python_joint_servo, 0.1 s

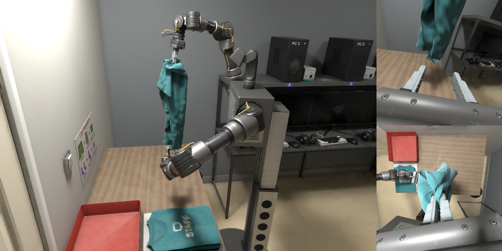R joints 165 4 -136 75 -69 74 -54, 472 -134 803, 18 10 -98, 42 -91 -2, 7. L joints 72 37 -120 100 16 27 -120, 454 29 276, -6 -98 -17, -100 6 0, 59. Torso joints 920. Base. Camera 332 1342 1025, 3 -92 -39, -100 -4 2
right.servo_j([2.883, 0.066, -2.382, 1.317, -1.206, 1.285, -0.945])
right.gripper.move(0.007)
left.servo_j([1.251, 0.645, -2.102, 1.740, 0.273, 0.471, -2.086])
left.gripper.move(0.059)
torso.move(0.920)
base.move(0.000, 0.000, 0.000)

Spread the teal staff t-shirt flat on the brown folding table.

right.servo_j([2.885, 0.065, -2.382, 1.317, -1.206, 1.286, -0.946])
right.gripper.move(0.004)
left.servo_j([1.239, 0.562, -2.083, 1.629, 0.257, 0.544, -2.065])
left.gripper.move(0.055)
